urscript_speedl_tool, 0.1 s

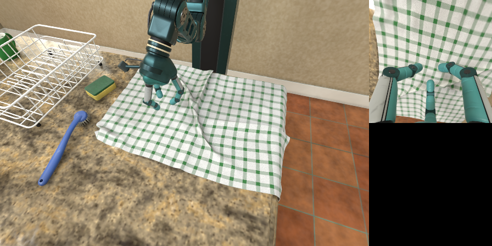R -81 423 419, 0 100 -1, 58 1 82, 40, tips 0 -28 152, 24 14 151, -24 14 151. Camera 498, -3 79 61, 100 4 0

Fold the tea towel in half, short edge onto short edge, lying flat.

speedl(in_tool([0.229, -0.004, 0.015, -0.05, -0.08, 0.38]), a=5)
rq_move(175)
set_thumb([0.000, 0.000, 0.000])
set_index([0.000, 0.000, 0.000])
set_middle([0.000, 0.000, 0.000])
